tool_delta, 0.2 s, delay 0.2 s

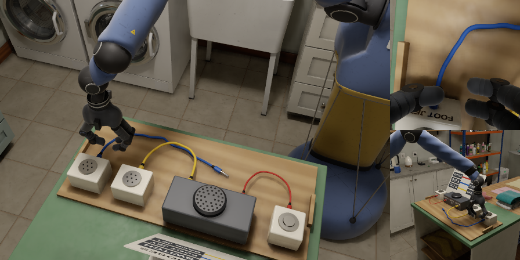R -256 926 706, -1 100 -2, 99 0 -14, 27, tips 0 -25 159, 15 24 160, -15 24 161. Base. Camera 1858, 0 77 64, 100 -1 0

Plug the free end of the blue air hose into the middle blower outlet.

R513598492499501460501t500500500i500500500m500500500 B500500500
